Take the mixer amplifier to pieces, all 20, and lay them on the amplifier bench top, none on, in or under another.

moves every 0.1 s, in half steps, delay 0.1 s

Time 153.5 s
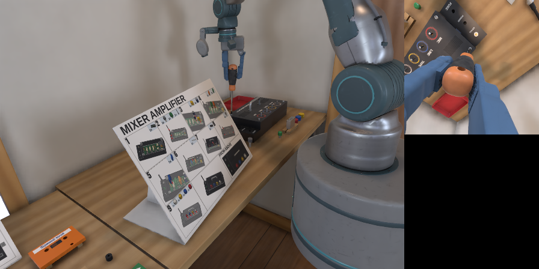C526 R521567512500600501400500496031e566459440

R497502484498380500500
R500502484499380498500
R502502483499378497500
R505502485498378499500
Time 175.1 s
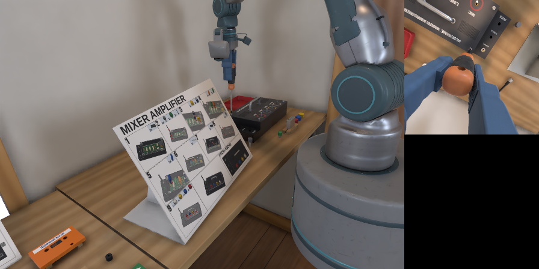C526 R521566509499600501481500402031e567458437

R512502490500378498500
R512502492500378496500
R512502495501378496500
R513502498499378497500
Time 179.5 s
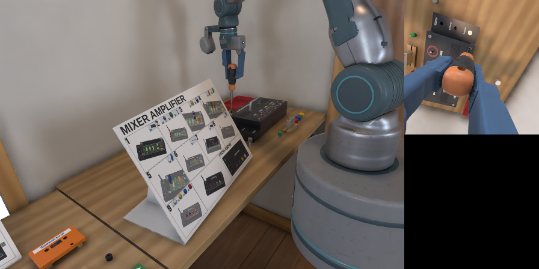C526 R522566513500600500409500540031e567460440

R490502491500378500500
R492502491500378500500
R494502488500376500500
R497502487500376500500
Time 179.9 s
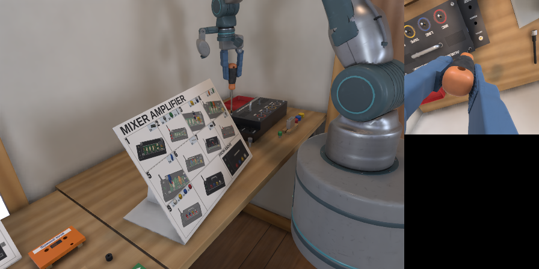C526 R521566512500600500411500453031e566459440

R500502487500378500500
R502502486500378500500
R505502486500378500500
R506502489500378500500
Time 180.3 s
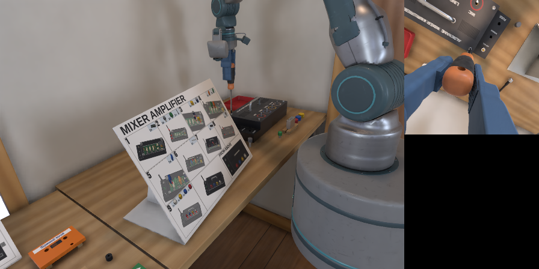C526 R521566509500600500481500402031e566458438

R508502490500378500500
R510502490500378500500
R512502493502378501500
R514502496502378501500
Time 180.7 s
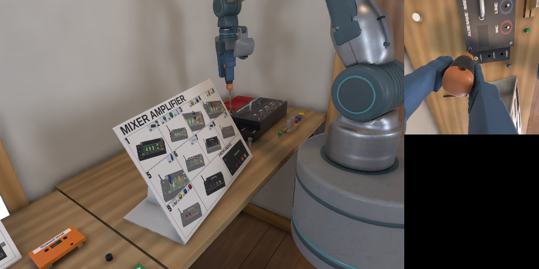C526 R523566508500600500565500424031e568457437

R513502500500378500500
R511500502500378500500
R510500502500378500500
R509500502502386500500
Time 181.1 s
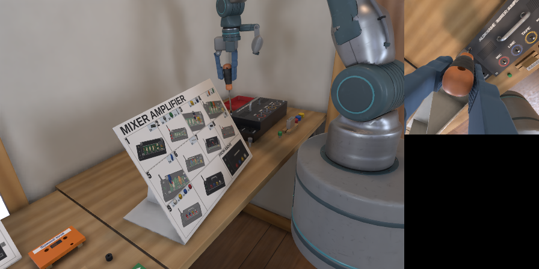C526 R525566508500600500600500504031e569457437

R506498502502428500500
R502494499500472500500
R501488496
R501484496
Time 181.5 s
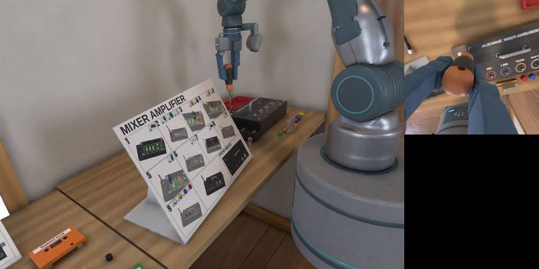C526 R526566509500600500594500535031e569457436

R501480498
R501480498
R501486498
R501492498
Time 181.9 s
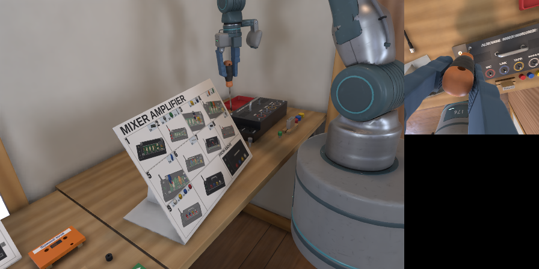C526 R526563509500600500594500535031e570457435

hold
hold
R503486499502506501500
R508474501500514500500
R512468508500542500500
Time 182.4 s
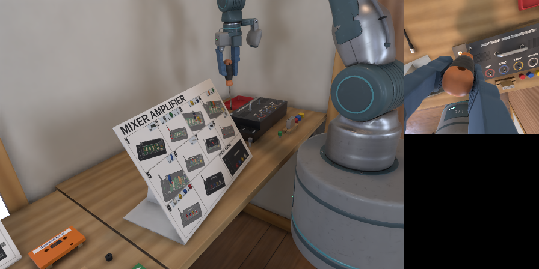C526 R526561509500600500595500532031e571456435

R515474518500572500500
R517480524498592498500
R521484527498598498500
R522486529500600498500
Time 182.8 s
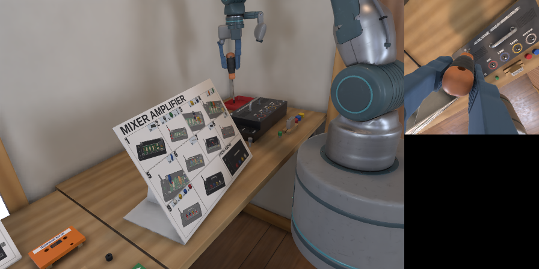C526 R530556514501600499597499478031e571457437

R524488528500602500500
R523490529500602500500
R522490529499600498500
R523490529498600499500
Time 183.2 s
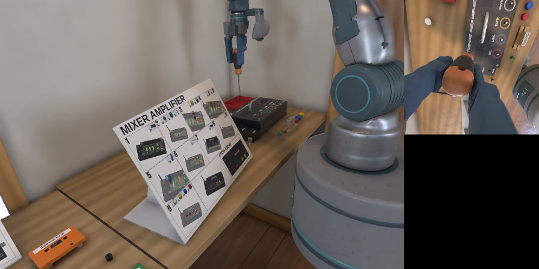C526 R534554521500600498555498417031e572458441

R525492529499600502500
R524494531499600502500
R523494531500602502500
R522496533500602500500
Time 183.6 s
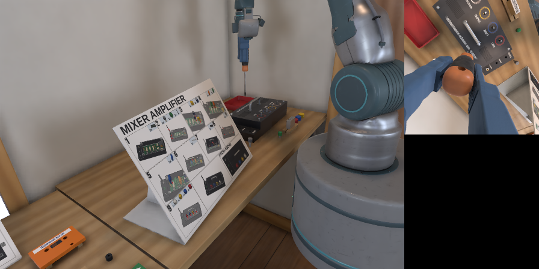C526 R539553528498600497484497401031e574460445

R523498531500600500500
R524498531501600502500
R523496530501602502500
R525496531501602501500
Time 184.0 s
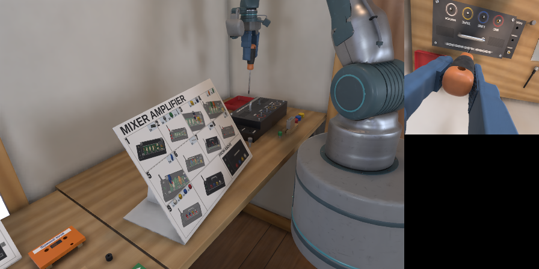C526 R544553535495600499420496440031e576462449

R525500532501600503500
R525502531501600503500
R525500531502602500500
R524502530502602500500
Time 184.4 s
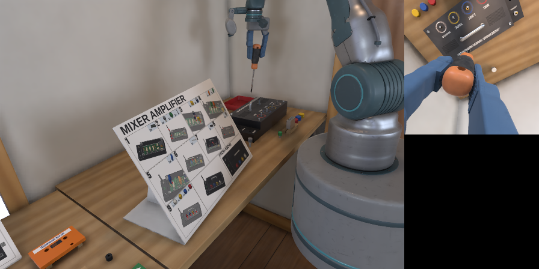C526 R550554543495600503401494511031e577464453

R525504530502602502500
R524506531504602500500
R524508532504600499500
R524512530503600500500
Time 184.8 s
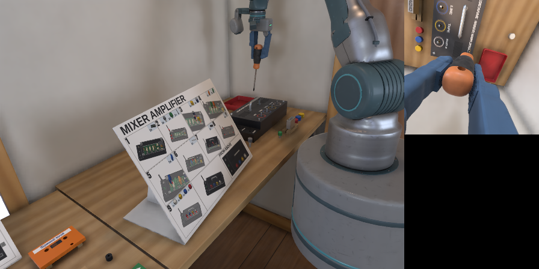C526 R555556550498600507436494577031e578466457

R525512527503600499500
R523514523503592499500
R516514520502580499500
R513518513502556500500
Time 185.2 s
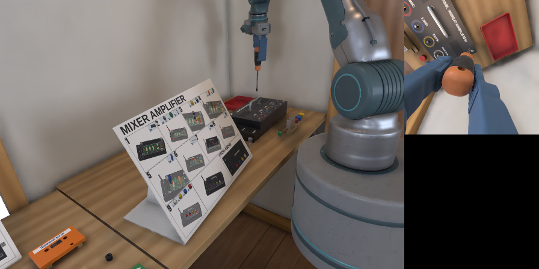C526 R560559556504600507501493600031e578471462

R508520505502530500500
R506520501500512500500
R500514498
R500506498
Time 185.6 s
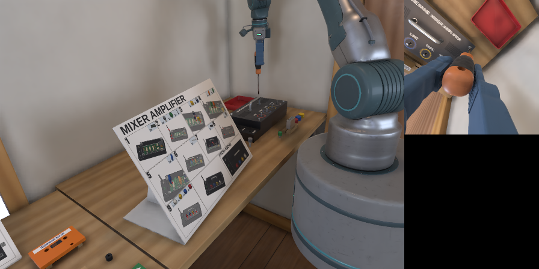C526 R561564558505600507522492597031e578473464

hold
hold
R499500496500502500500
R499504496
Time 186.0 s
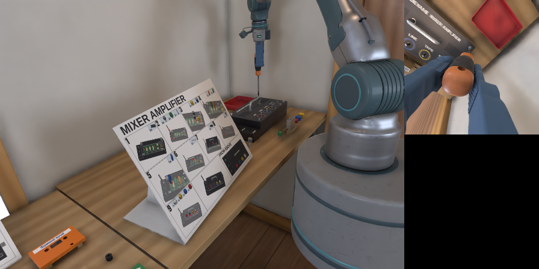C526 R561565558505600507522492597031e577473464

R500510498
R500512498500492500500
R499508502497450497500
R495504505494406493500
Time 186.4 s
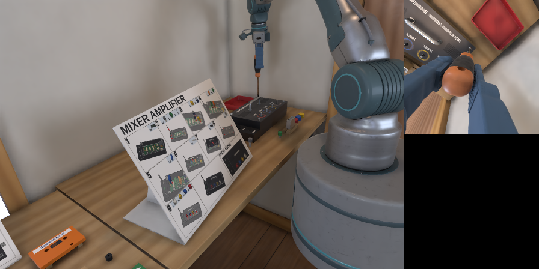C526 R561567558505600507508493599031e577474465

R490504505493384491500
R490504501495378491500
R488504498495378492500
R488504497493378493500
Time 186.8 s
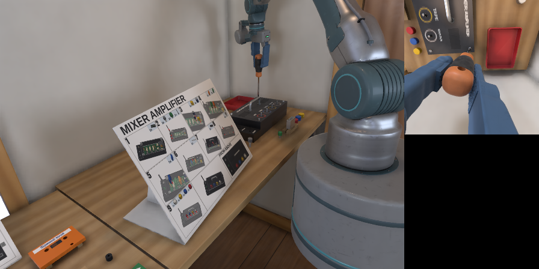C526 R558567560506600507428499569031e576475466

R487504493492378491500
R488504488493380492500
R493504485493380492500
R497504486491380493500
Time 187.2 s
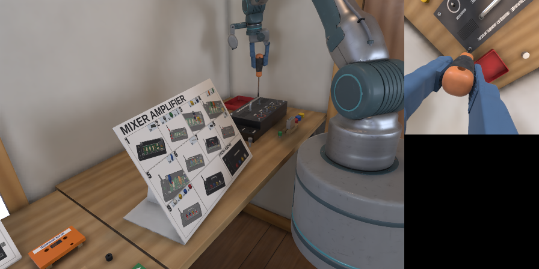C526 R556567558506600508401507487031e575474465

R500504486491380493500
R502504484491380490500
R503504485492378490500
R505502485492380489500
